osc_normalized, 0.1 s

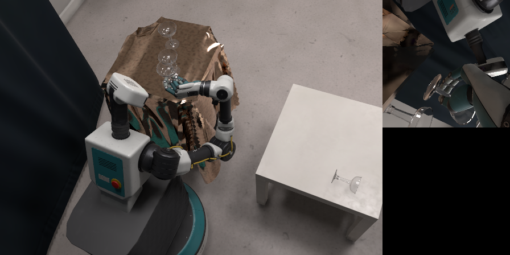R 443 -60 946, 36 93 10, -93 36 3, 10, tips 15 33 124, 24 58 125, 6 58 125, -10 43 56, -22 42 51. Camera -234 -697 2112, 38 34 -86, 43 -89 -16

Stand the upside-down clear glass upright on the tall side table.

[-0.006, 0.003, -0.077, 0.000, 0.000, 0.000, 1.00, 0.000, 0.000, 0.000, 0.000, 0.000, 0.000, 0.000, 0.000, 0.000, 0.000, 0.000, 0.000, 0.000, 0.000, 0.000]
